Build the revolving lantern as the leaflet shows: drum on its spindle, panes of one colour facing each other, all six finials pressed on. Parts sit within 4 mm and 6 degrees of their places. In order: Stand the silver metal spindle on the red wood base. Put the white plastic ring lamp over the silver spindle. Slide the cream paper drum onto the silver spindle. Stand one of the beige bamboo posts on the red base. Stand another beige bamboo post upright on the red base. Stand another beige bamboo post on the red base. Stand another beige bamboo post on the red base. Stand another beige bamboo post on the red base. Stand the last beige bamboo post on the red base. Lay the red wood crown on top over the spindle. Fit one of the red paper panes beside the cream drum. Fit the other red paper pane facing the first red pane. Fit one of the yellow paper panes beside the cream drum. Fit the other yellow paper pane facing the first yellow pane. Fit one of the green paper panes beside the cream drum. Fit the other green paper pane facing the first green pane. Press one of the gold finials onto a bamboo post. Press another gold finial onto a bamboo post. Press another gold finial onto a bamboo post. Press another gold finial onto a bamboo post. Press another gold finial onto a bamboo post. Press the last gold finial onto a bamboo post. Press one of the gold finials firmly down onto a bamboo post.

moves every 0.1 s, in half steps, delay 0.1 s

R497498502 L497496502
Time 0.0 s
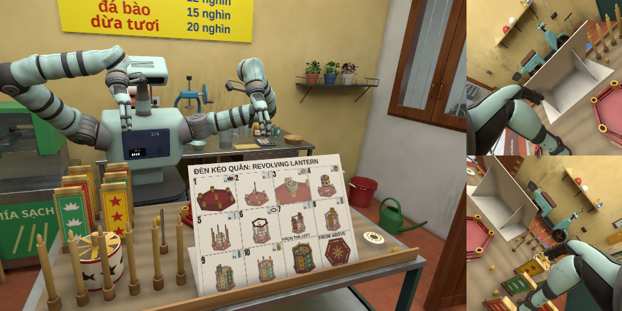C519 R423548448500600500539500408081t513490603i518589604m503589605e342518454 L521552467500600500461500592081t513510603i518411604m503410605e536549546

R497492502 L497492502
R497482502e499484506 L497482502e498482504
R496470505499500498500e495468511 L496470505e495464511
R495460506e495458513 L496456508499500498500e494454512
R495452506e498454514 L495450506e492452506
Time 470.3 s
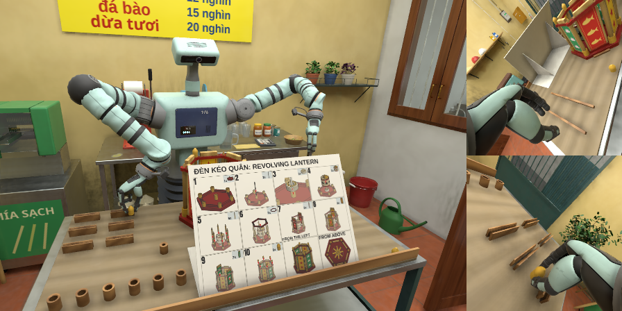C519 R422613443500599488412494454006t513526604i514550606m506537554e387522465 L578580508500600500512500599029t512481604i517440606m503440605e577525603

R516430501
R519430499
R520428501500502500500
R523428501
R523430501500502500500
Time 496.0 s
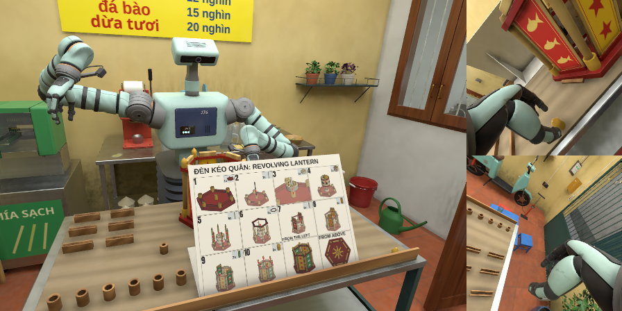C519 R383544440500600500478500402020t512517604i513562605m506536562e336533506 L522614495501600495475506597020t513484605i513439605m505464562e570602561

hold
L502498503m500500501
Lt500501500i500499500
L502498503
hold
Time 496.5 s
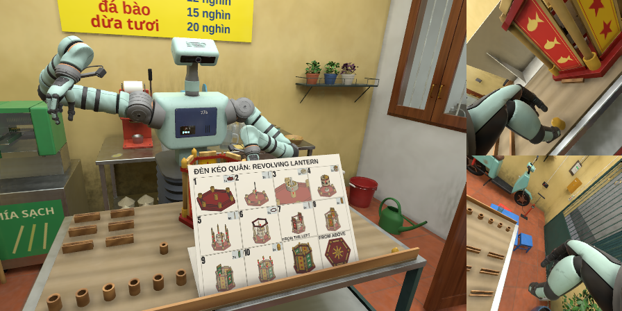C519 R383544440500600500478500402020t512517604i513562605m506536562e336533506 L522614495501600495475506597020t513484604i513438605m505464563e570602561

hold
L501498502
L501502502
L504506502t500499500i500501500
L504506502t500495500i500504500m500500499
L501508502t500499500i500501500
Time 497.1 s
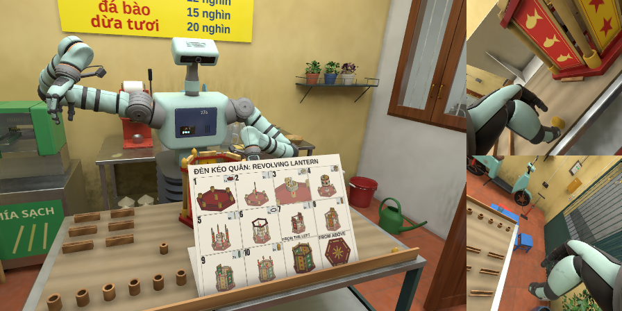C519 R383544440500600500478500402020t512517604i513562605m506536562e336533506 L523616495501600495475506597019t513482604i513439605m505464563e570603563

L501508502
L501508502t500501500
L501508502m500500501
L502508503i500501500
L502508503
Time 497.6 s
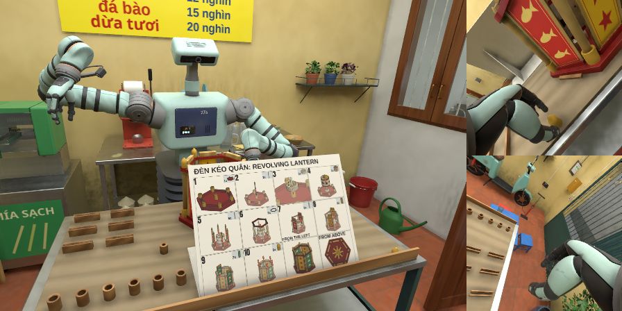C519 R383544440500600500478500402020t512517604i513562605m506536562e336533506 L523619495501600495475506597018t513482604i513439605m505464562e569604565

L501508502t500499500
L501508502
L501508504
L501506504
hold
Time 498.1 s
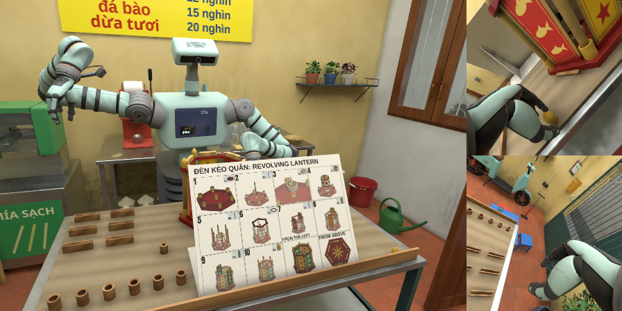C519 R383544440500600500478500402020t512517604i513562605m506536562e336533506 L523622495501600495475506597017t513481604i513440605m505464563e569605566

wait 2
Lt500494500i500506500
Lt500488500i500511500
Lt500491500
Lt500495499i500504499m500499499
Lt501493497i502507497m500500497
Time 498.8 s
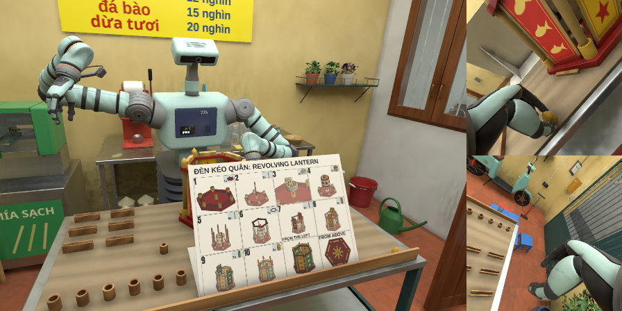C519 R383544440500600500478500402020t512517604i513562605m506536562e336533506 L523622495501600495475506597006t513474605i513447606m505464563e569605566

Lt501491497i502509497
Lt501491497m500500497
Lm500500497
hold
Lm500500497
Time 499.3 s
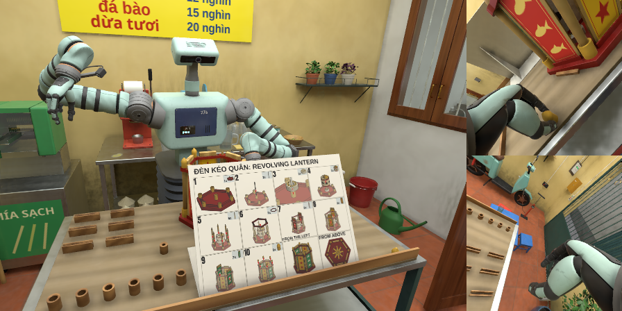C519 R383544440500600500478500402020t512517604i513562605m506536562e336533506 L523622495501600495475506597004t513473604i514448605m505463558e569605567

hold
hold
L500486503t501492498m500500498
L500472503
L500460503
L502450499500498500500t501493498i500507498m500499498
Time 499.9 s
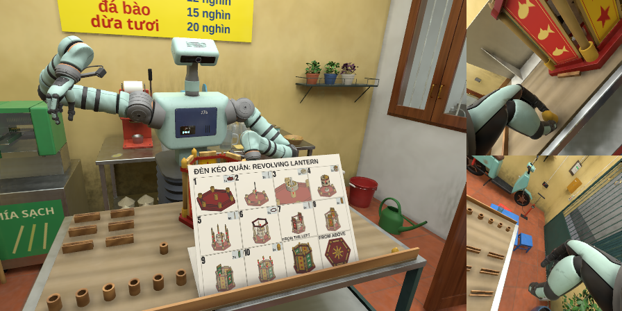C519 R383544440500600500478500402020t512517604i513562605m506536562e336533506 L523618495501600494475506597005t513473604i514448605m505463555e570603564

L510440493500494500500t501496499i500504499m500499499
L518434487500490500500t501497499i500503499m500500501
L523434481500484500500
L528436478502480499500m500500502e518436456
L533438474500478500500m500500502
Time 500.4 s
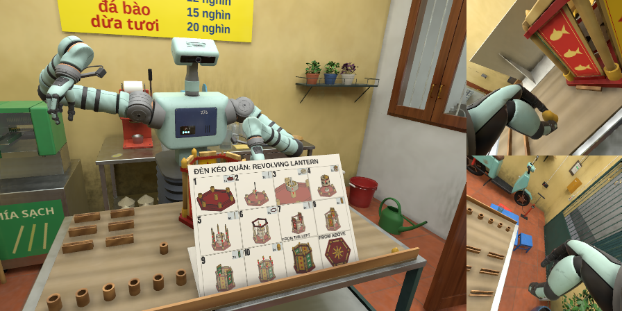C519 R383544440500600500478500402020t512517604i513562605m506536562e336533506 L528600490502600495463505593005t513473604i513447605m505463555e574589552

L535440473500476500500
L527446476500476500500
L517452478500476500500
L503456483500474500500e507406468
L491460487500472500500t500496499e501392467
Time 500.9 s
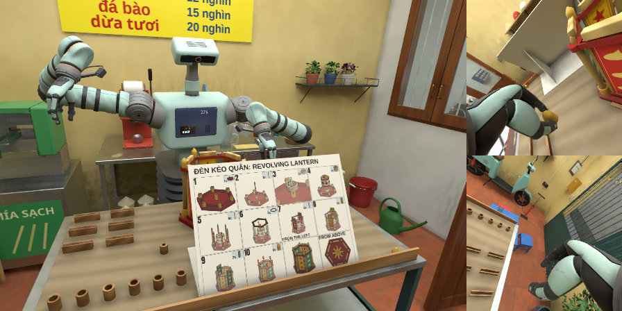C519 R383544440500600500478500402020t512517604i513562605m506536562e336533506 L534586483503600496442505582005t513473604i513447605m505463556e578566543

L486462490500472500500t500495499i501505499e491394467
L483464490500474500500t500494499i501506498m500500499e482402468
Re500496503 L485464489498474501500i501507498m500500498
L486462490498472501500t500493498i501508498e469410478
L487464492500472500500t501491498i501508498m500499498
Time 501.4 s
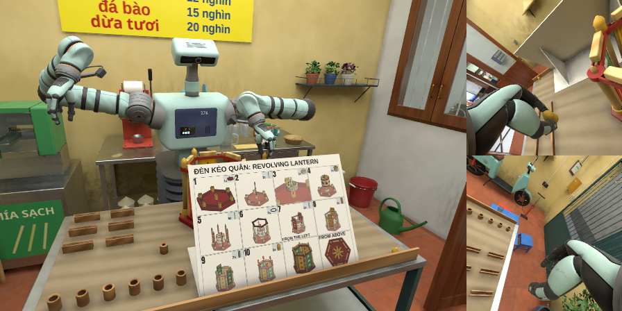C519 R382544440500600500478500402020t512517604i513562605m506536562e336532506 L530578480504600497424505565005t513473604i513448605m505463555e573539535

L487466492500472500500e461418483
L485466489500472500500i501509497m500499498
L484466487500474500500e452428488
L484468487500474500500e445420492
L484470487500472500500e438422495
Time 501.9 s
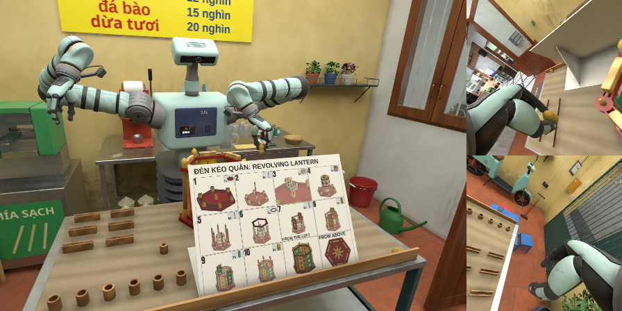C519 R383544440500600500478500402020t512517604i513562605m506536562e336533506 L525569475505600499409505540005t513473605i513449605m505462553e560517531

L480476485498472501500e431430493
L476488483498474501500e425444487
L472494478500474500500e420452483
L471500476500472500500e415466480
L471498476499472498500e416474481
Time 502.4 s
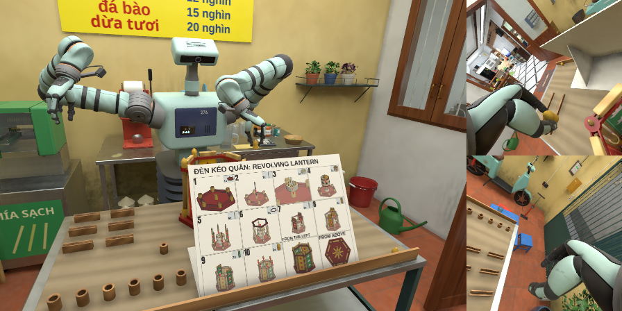C519 R382543440500600500478500402020t512517604i513562605m506536562e336533506 L519566470505600500402505517005t513473605i513449605m505462552e539502527

L475498479497474500500e422484484
L477502482498480501500
L482510486498488501500e456506482
L489516491500494500500
L495518496
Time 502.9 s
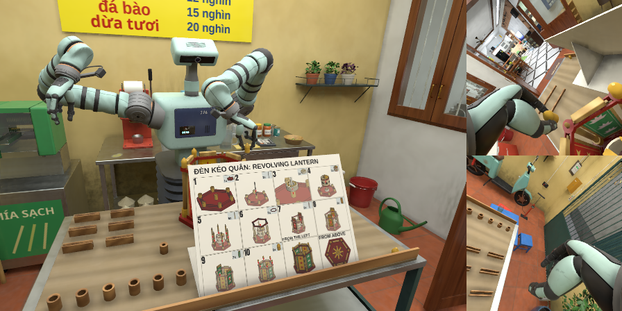C519 R382544440500600500478500402020t512517604i513562605m506536562e336533506 L513568464505600500400505497005t513473605i513449605m505462552e524501522

L497512500t500492497i501507498
L501502502497500500500t500495498i501504499m500500501
Lt500496499i500503500m500501502
Lm500501503
Li500504499m500501503
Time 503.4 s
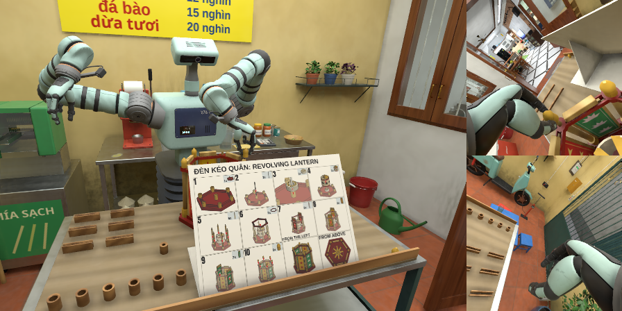C519 R383544440500600500478500402020t512517604i513562605m506536562e336533506 L512571463506600500400506497005t513473604i513448606m505463554e523501521

Lt500497499
L501498504
L499500506500504500500e491496501
L499500506
L500500507502504499500e490496503
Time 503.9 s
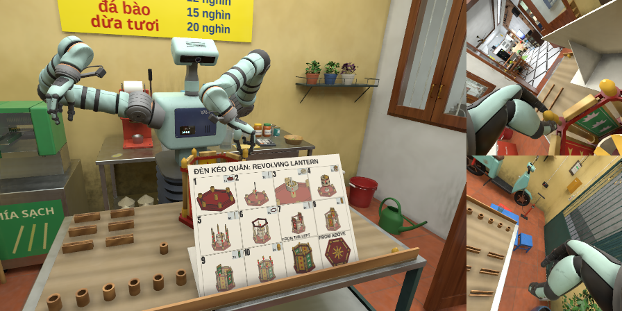C519 R383544440500600500478500402020t512517604i513562605m506536562e336533506 L512571463506600500400506499005t513473604i513448605m505463556e522501522

L500500507502504499500
L501500504
L502502503
L502504503
L501502504
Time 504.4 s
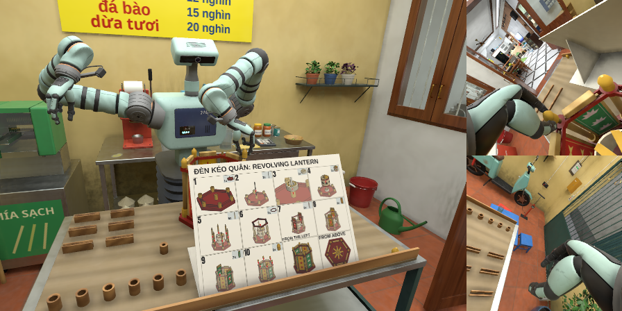C519 R383544440500600500478500402020t512517604i513562605m506536562e336533506 L511572464506600501400506500005t513473604i513448605m505463556e522500522

L500502503
hold
L501500504
L501500504
L502502503
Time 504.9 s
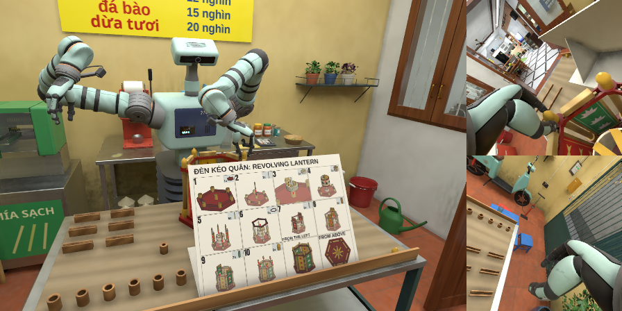C519 R382544440500600500478500402020t512517604i513562605m506536562e336533506 L511573464506600501400506500005t513473604i513448605m505463556e521501522

L501504502
L501504502
L501502502
L502502503
hold
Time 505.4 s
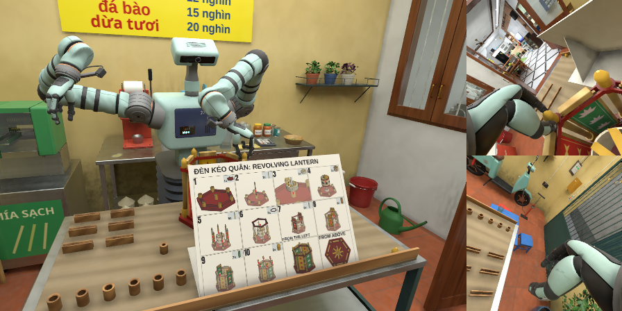C519 R383544440500600500478500402020t512517604i513562605m506536562e336533506 L511575464506600501400506500005t513473604i513448605m505463556e521501521

hold
hold
Lt500498500i500502500
Lt500499500i500501500
Lt500501500i500499500
Lt500502500i500498500
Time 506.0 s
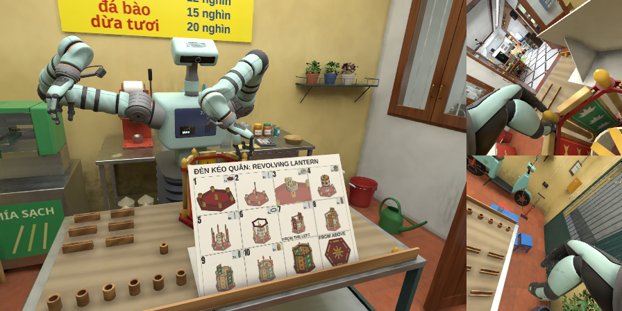C519 R382544440500600500478500402020t512517604i513562605m506536562e336533506 L511575464506600501400506500006t513474605i513447606m505463556e521501521

Lt500502500
Lt500502500
Li500499500
Lm500500502
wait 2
L501498502t500501500i500499500m500500502
L502500499
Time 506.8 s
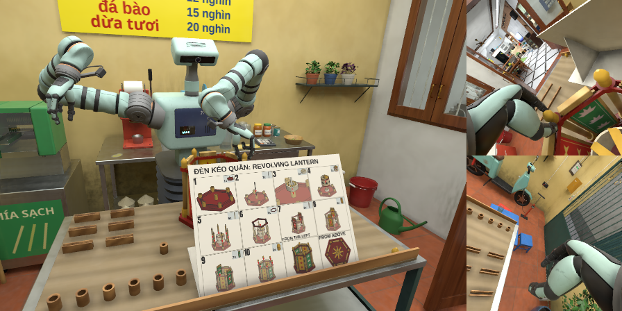C519 R383544440500600500478500402020t512517604i513562605m506536562e336533506 L511575463506600501400506500010t512476604i513445606m505463558e521502521

L502500499t501500500i500501500m500500502
L501500502i500501500m500500502
Lt500499500
Lm500500502
hold
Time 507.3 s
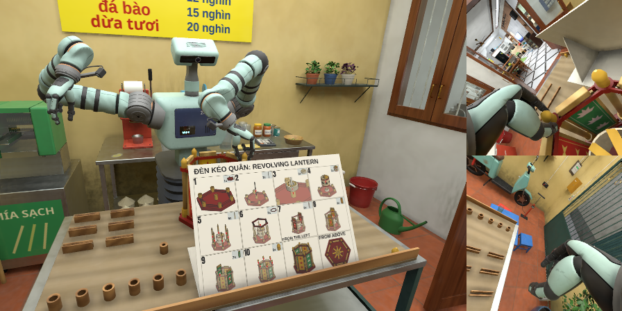C519 R383544440500600500478500402020t512517604i513562605m506536562e336533506 L511575463506600501400506500009t513476604i513445606m505463562e521502521

hold
Lt500495500i500506500m500500501
hold
Lt500495500i500506500
Lt500497499i501505498
Lt501493498i502509497m500500498
Lt501490497i502511496m500500497
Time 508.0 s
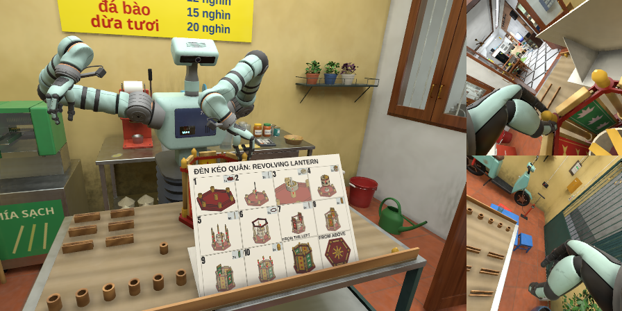C519 R382544440500600500478500402020t512517604i513562605m506536562e336533506 L511575463506600501400506500006t513474605i513449606m506463562e521502521

hold
Lt501489497m500500497
Lm500500497
hold
hold
L502498503t501485495i502514495m500500497
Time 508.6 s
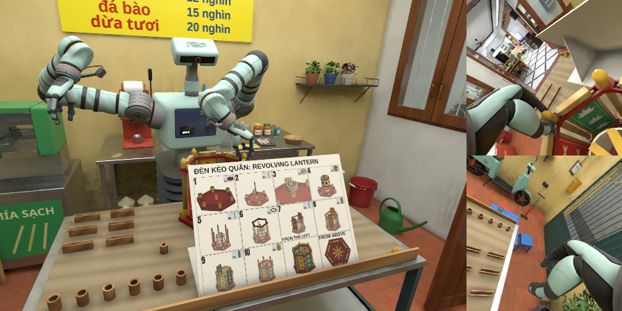C519 R383544440500600500478500402020t512517604i513562605m506536562e336533506 L511575463506600501400506500005t513473605i513449606m506463557e521502521

L502502503t502484494i503515494
L502506503i503516494
L502506503m500500498
L501506502
hold
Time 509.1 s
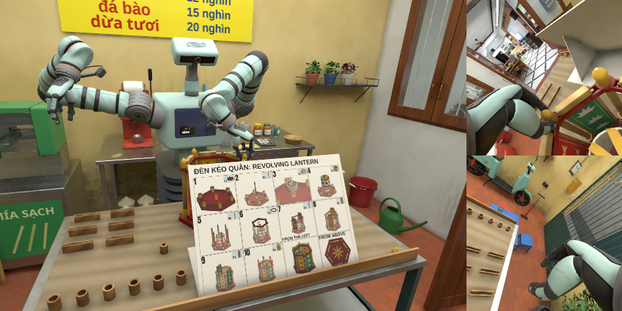C519 R382544441500600500478500402020t512517604i513562605m506536562e336533506 L511576463506600500400506500004t513472604i515449606m506463554e521503520

Lt502485495m500499499
hold
L501506502
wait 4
L502506503
hold
hold
hold
L501504502t503486496
L501502502t503487496i501515495
L502500503
L502498503t503488496i501513495
